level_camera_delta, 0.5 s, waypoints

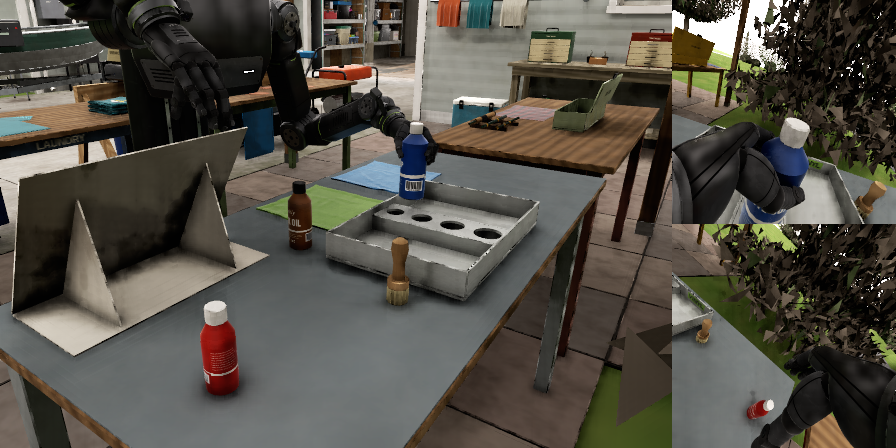R -180 120 679, 0 100 0, 82 0 -58, 81, tips 13 -10 103, 18 89 104, 3 89 105, -11 90 102, -24 88 86. L 168 272 1078, -14 48 -87, -98 5 19, 42, tips 13 -14 104, 17 -68 105, 4 -70 105, -11 -72 102, -23 -68 92. Base. Camera 1260, 0 37 93, 100 0 0

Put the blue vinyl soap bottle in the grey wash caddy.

R500500500 L644521387500473500485t503458482i501522496m500515496r501507499l501502500 B500500500
